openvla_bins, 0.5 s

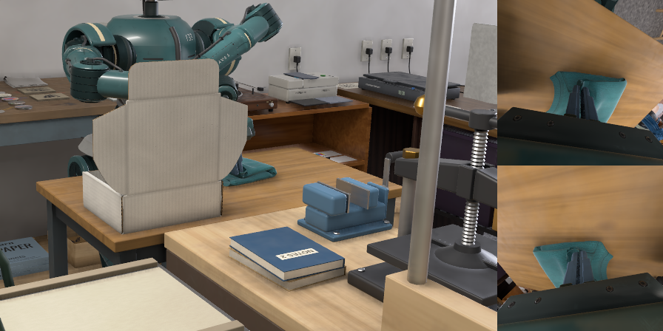R -30 7 1901, 13 85 52, -73 43 -52, 3. L -98 -17 1981, 25 89 38, 74 -42 52, 5. Base. Camera 561, 4 -96 -27

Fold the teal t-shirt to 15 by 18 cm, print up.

125 130 126 126 127 131 20 125 130 127 124 127 130 45 128 128 128
